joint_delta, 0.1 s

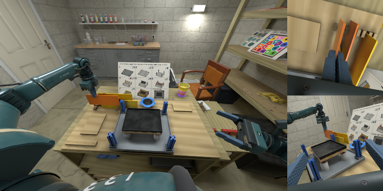R joints 35 71 -58 102 0 51 -115, 436 -195 202, 24 97 7, 97 -24 0, 110. L joints 69 67 -62 77 -100 97 -67, 481 486 146, -1 0 -100, 96 26 -1, 3. Torso joints 409. Base. Head 18 38. Camera 111 27 530, 75 25 -62, 31 -95 0

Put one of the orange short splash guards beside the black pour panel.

L554493516498501569499497 B500500500
